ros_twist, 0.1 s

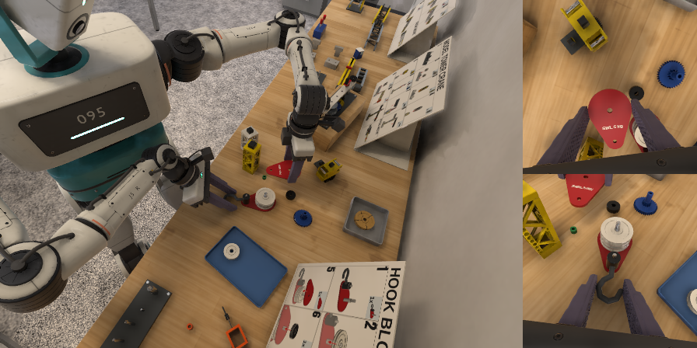R 297 207 19, 33 51 -80, 84 -54 0, 42. L 335 391 78, 0 0 -100, 84 -54 0, 69. Base. Camera 617 3 725, -40 39 -83, 61 79 8

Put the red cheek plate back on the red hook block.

right_twist: {linear: {x: 0.000, y: 0.000, z: 0.000}, angular: {x: 0.00, y: 0.00, z: 0.00}}
right_gripper: {position: 0.034}
left_twist: {linear: {x: 0.014, y: -0.098, z: -0.003}, angular: {x: 0.00, y: 0.00, z: 0.00}}
left_gripper: {position: 0.063}
cmd_vel: {linear: {x: 0.000, y: 0.000}, angular: {z: 0.00}}
